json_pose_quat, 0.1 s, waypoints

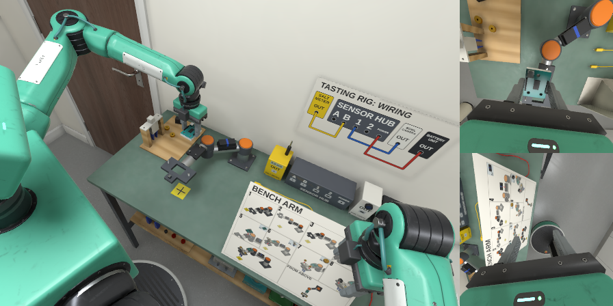R 440 -460 367, -1 0 -100, -81 -59 1, 70. L 550 155 251, 0 0 -100, 20 -98 0, 49. Base. Camera 140 -346 880, 52 39 -76, 69 -72 10
{"right": {"position": [0.440, -0.460, 0.367], "rotation": [0.002, 0.892, -0.451, -0.003], "gripper": 0.070}, "left": {"position": [0.550, 0.155, 0.251], "rotation": [0.000, 0.995, 0.098, 0.002], "gripper": 0.049}, "base": [0.000, 0.000, 0.000]}

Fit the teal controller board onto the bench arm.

{"right": {"rotation": [0.003, 0.892, -0.452, -0.003]}, "left": {"position": [0.550, 0.136, 0.251], "rotation": [0.002, 0.994, 0.113, 0.005], "gripper": 0.040}, "base": [0.000, -0.001, 0.000]}
